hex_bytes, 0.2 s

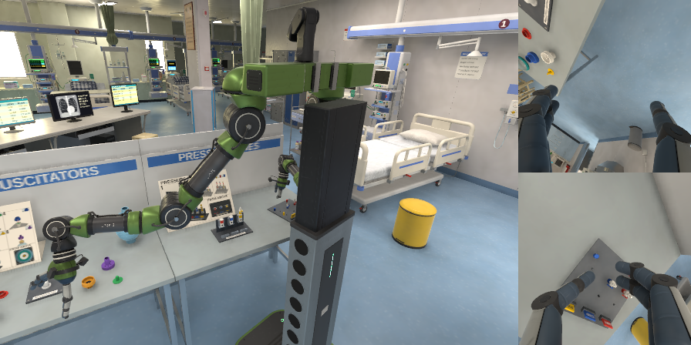R 134 811 1563, -15 91 39, 4 -39 92, 28, tips 0 -22 145, 12 23 146, -12 23 146. L -645 730 659, -45 88 -16, 82 34 -46, 126, tips 0 75 145, 12 -73 147, -12 -73 147. Base. Camera 1717, 1 39 92, 100 -2 0

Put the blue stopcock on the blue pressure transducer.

6BC92E8F89266C1B6FBE28007D881080080A80C800811810800800800800800800000800800800800800800800800800800800800
